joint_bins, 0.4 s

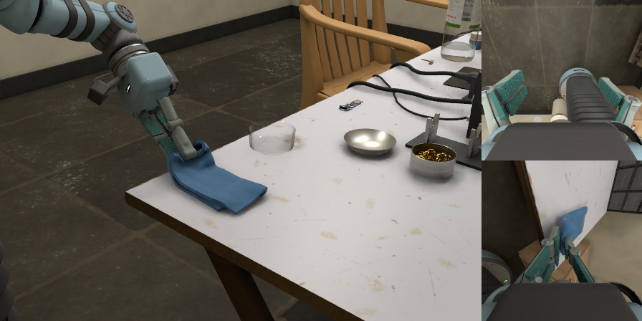R joints 32 -11 35 -59 -90 28, 397 -297 28, -12 -79 -60, -9 -60 80, 7. L joints 67 0 46 0 -113 0, 552 212 261, 0 0 -100, 0 -100 0, 120. Torso joints 344. Camera -106 -857 395, 66 59 -45, 67 -74 0

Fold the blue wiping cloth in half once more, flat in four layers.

132 128 119 129 128 136 11 128 128 127 128 128 128 255 128
